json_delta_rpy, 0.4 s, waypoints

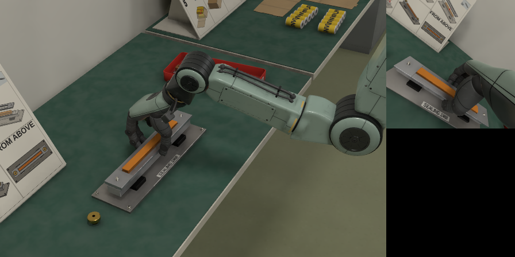R 580 272 902, -1 -1 -100, 96 28 -1, 42, tips 19 25 148, 31 86 150, 8 86 149, -13 52 68. Camera -263 871 1737, 60 -52 -61, -68 -74 -4

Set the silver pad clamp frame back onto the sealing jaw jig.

{"arm": {"position": {"x": 0.2, "y": 0.2, "z": -1.0}, "rotation": {"roll": 0.0, "pitch": -0.1, "yaw": 0.0}, "grip": 0.24, "thumb": {"thumb_x": 0.0, "thumb_y": 20.0, "thumb_z": -4.0}, "index": {"index_x": -1.0, "index_y": -11.0, "index_z": -2.0}, "middle": {"middle_x": -0.4, "middle_y": -9.3, "middle_z": -2.4}, "ring": {"ring_x": 0.0, "ring_y": -0.8, "ring_z": 0.5}}}
